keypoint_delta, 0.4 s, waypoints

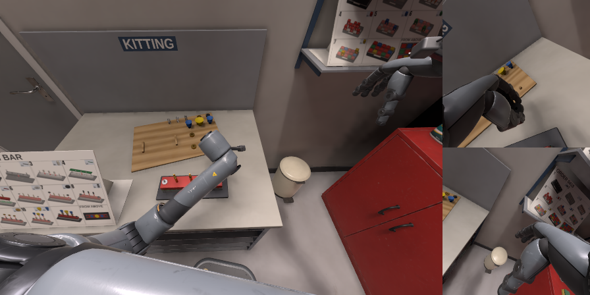R 372 233 336, 0 100 0, 18 0 98, 96, tips 17 -13 122, 29 106 123, 6 107 125, -18 107 121. L -23 539 410, 1 100 1, 18 1 -98, 18, tips 17 -29 123, 25 -64 124, 6 -64 124, -14 -42 56. Base. Head 10 50. Camera 1500, 0 77 64, 100 0 0

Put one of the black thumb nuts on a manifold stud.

R500500500500500501500500501 L511505424501500512499502480t502477492i499512496m500511495r500500501 B500500500
